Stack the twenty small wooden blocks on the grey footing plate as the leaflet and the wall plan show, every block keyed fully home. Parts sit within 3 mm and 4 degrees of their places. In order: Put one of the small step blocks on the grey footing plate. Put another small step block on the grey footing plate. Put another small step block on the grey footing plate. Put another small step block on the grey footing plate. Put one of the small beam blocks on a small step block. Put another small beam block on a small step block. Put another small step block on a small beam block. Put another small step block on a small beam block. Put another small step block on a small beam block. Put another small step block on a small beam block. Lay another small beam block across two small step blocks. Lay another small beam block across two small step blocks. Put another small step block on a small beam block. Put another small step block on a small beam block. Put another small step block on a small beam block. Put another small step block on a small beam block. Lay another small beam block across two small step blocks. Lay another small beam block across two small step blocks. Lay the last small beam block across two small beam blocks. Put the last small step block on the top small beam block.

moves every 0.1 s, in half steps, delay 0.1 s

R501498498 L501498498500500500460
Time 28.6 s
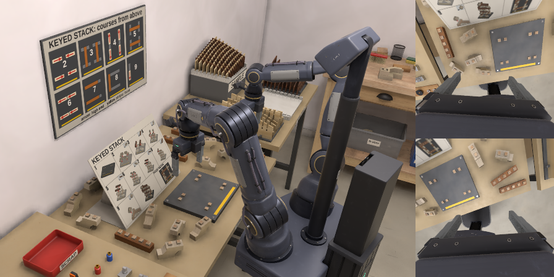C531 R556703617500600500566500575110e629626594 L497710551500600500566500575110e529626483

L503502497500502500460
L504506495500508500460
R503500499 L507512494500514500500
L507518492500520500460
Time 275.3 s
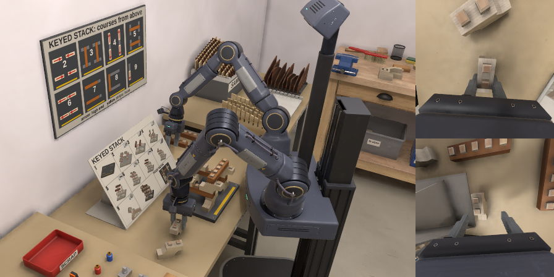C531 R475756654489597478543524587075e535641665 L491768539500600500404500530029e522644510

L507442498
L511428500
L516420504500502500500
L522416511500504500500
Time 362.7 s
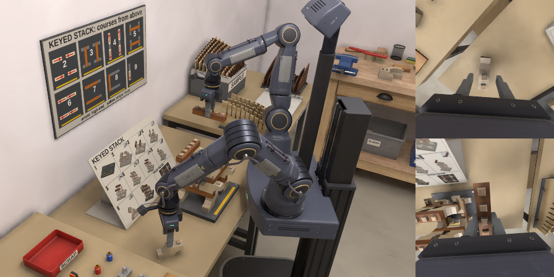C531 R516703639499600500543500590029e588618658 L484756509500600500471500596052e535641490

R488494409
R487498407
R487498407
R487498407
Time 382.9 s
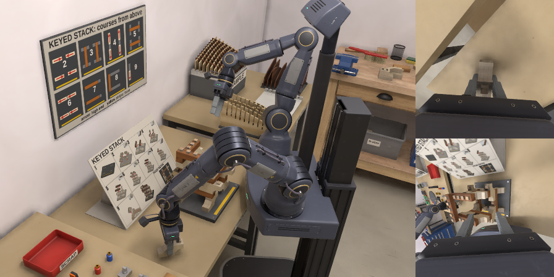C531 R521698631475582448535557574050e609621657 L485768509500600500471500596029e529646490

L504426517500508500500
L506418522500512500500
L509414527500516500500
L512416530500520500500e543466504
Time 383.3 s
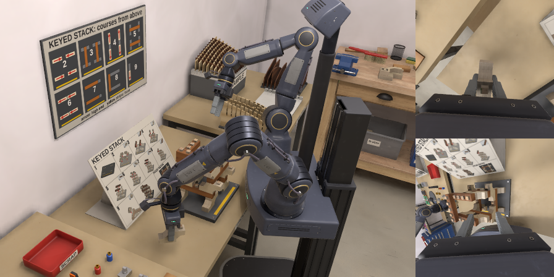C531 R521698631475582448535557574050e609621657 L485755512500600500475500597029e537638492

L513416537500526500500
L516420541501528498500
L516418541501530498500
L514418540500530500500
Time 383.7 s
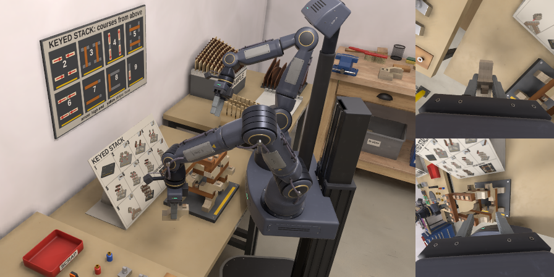C531 R521698632475582448535557574050e609621657 L488734520500600500495500600029e546630493

L512418539500530500500
L512418539500528500500
L514418542500528500500
L517420543500530500500
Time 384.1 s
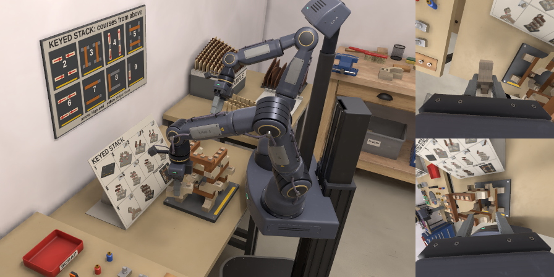C531 R521698632475582448535557574050e608621657 L491716529500600500517500599029e554625496

L520430547501526498500
L524436554501524498500
L531450564500518500500
L535466570500512500500
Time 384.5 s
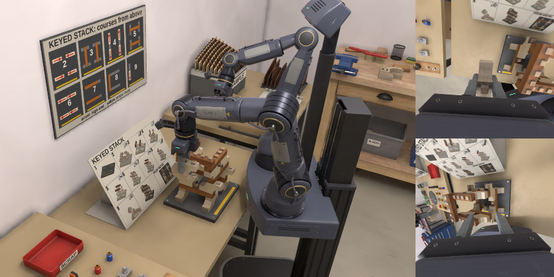C531 R521698632475582448535557574050e608621657 L495700540501600500537500593029e558623498

L539480576500506500500
L541490581500504500500
L540498578e476502516
L537506570
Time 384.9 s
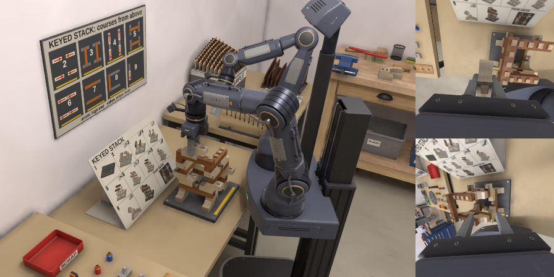C531 R521698632475582448535557574050e608621657 L502695554500600500542500591029e557621502

L527518552
L520524536
L512522520
L507516509
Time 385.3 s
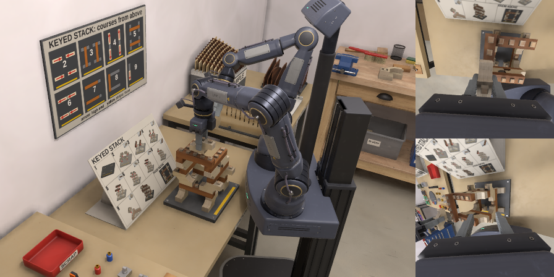C531 R521698632475582448535557574050e608620657 L508698568500600499543501590029e552622506

L504508501
hold
hold
hold
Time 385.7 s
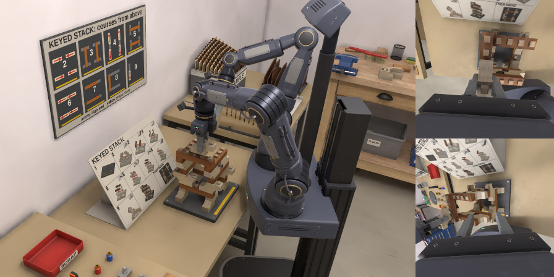C531 R521698632475582448535557574050e608620657 L509701570500600500543500590029e551622507

hold
L501500496
L500502496
L501502496
L503502499
L503502499
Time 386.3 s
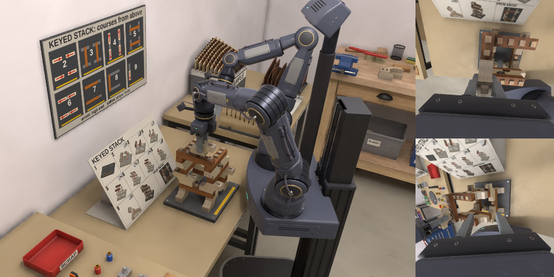C531 R521698632475582448535557574050e608620657 L509702569500600500543500590029e551623507

hold
hold
L502500501
hold
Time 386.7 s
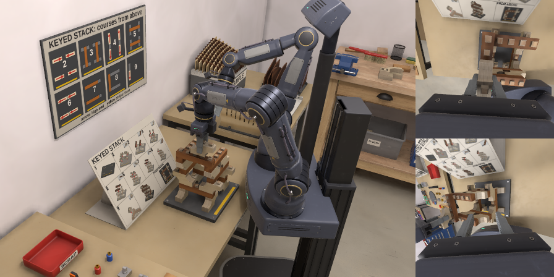C531 R521698632475582448535557574050e608620657 L509702569500600500543500590029e551623507

hold
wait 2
L503500499501500498500
hold
L501502498
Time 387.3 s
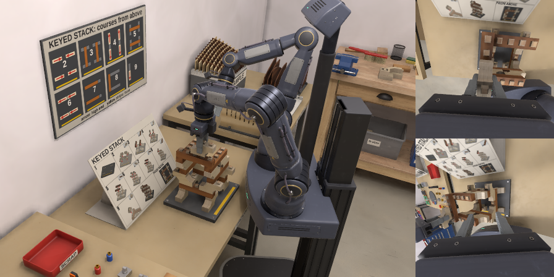C531 R521698632475582448535557574050e608620657 L509703569501600500543500590029e551623507

hold
L503500499
L503500499
hold
L503500499
hold
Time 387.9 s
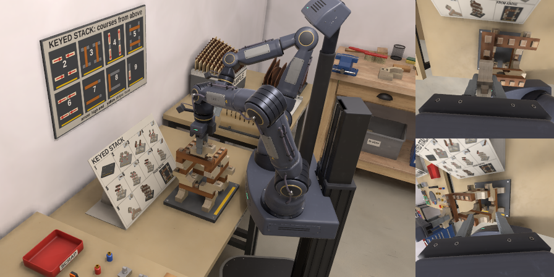C531 R521698632475582448535557574050e608620657 L509703569501600500543499590029e550623507

L503500499
hold
L503500499
hold
L503500499
hold
L501500498
hold
L502500501
hold
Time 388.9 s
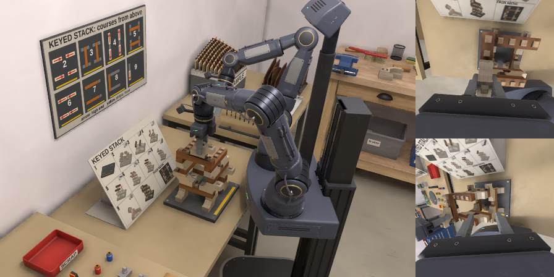C531 R521698632475582448535557574050e608620657 L509704569501600500543499590029e550623507

L503500499
L503502499
hold
L503500499
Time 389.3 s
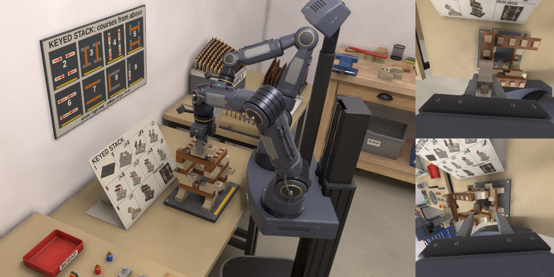C531 R521698632475582448535557574050e608620657 L509704569501600500543499590029e550623507

L503500499
L503502499
hold
L501500498
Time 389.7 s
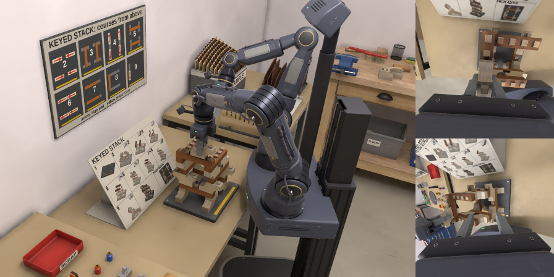C531 R521698632475582448535557574050e608620657 L509705569501600500543499590029e550623507

L501500498
L503502499
hold
hold
L502500501
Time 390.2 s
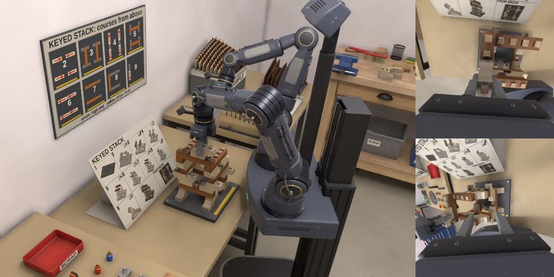C531 R521698632475582448535557574050e608620657 L509705569501600500543499590029e550623507

hold
L503498499
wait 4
L503500499500500500527
hold
hold
hold
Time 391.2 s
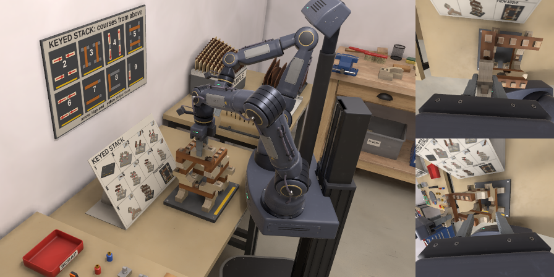C531 R521698632475582448535557574050e608620657 L509705569501600500543499590039e550623507

hold
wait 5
L501496498
L501490498
L503480499
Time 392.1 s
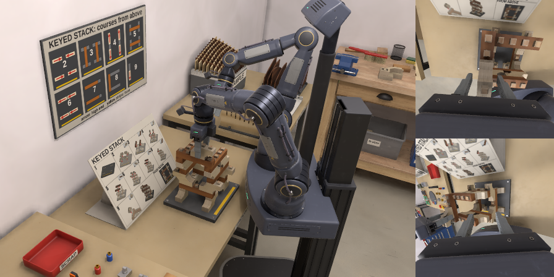C531 R521698632475582448535557574050e608620657 L509705569501600500543499590056e549623507

L504464500
L503450499
L500438494503500499500
L498434484505500498500
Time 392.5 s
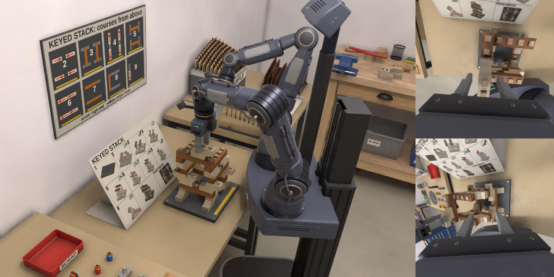C531 R521698632475582448535557574050e608620657 L509700569501600500543499590056e552622506

L490452466510500495500
L481476450518500492500
L476490437523500490500
L477498433524500488500
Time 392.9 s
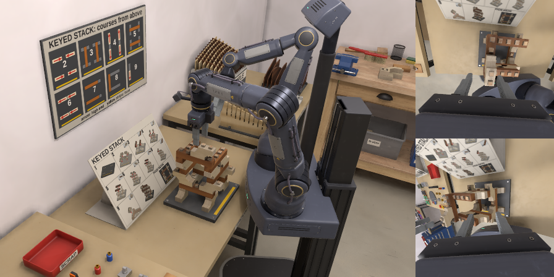C531 R521698632475582448535557574050e608620657 L507688563505600509543490590056e558621502

L475502432524500488500
L474506436523500490500
L477516439524500488500
L480526443525500486500
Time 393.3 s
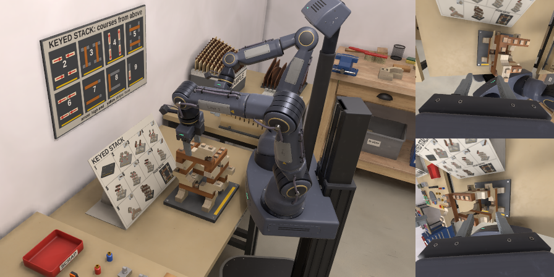C531 R521698632475582448535557574050e608620657 L501688548513595527541470586056e561622496

L480534443527498487500
L480536447526498489500
L479536449526500489500
L482534452523500490500
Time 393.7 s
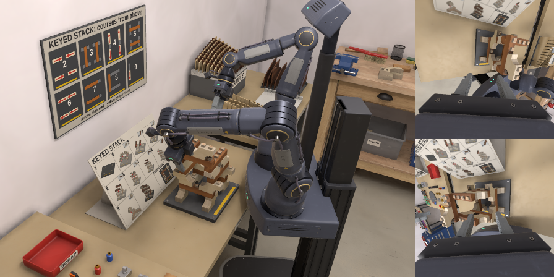C531 R521698632475582448535557574050e608620657 L496695536522586545537450578056e556627490

L486528460519500490500e470536467
L488518470516500493500
L491512479510500495500
L496508488505500498500
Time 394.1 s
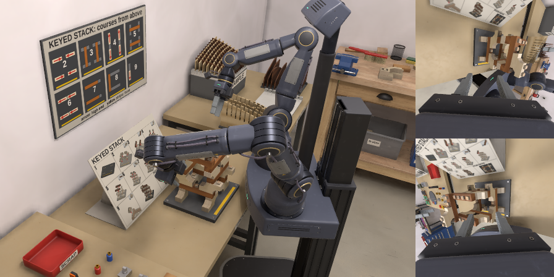C531 R521698631475582448535557574050e608620657 L492701527528576558533435569056e550635483

L500504494503500499500
hold
hold
hold
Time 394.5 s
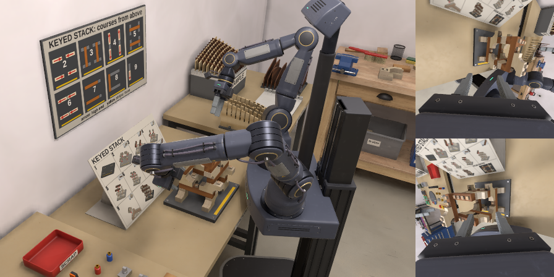C531 R521698631475582448535557574050e609620657 L491703525529574560532433567056e548636482

hold
hold
hold
hold
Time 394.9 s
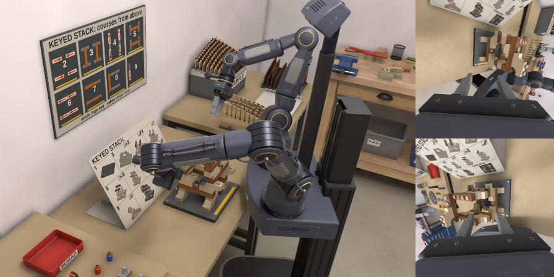C531 R521698631475582448535557574050e609620657 L491703525529574560532433567056e548636482

hold
hold
hold
hold
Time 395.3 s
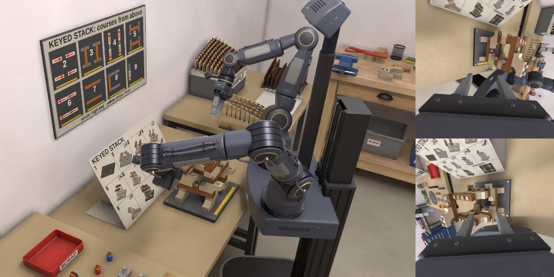C531 R521698631475582448535557574050e608620657 L491703525529574560532433567056e548636482

done
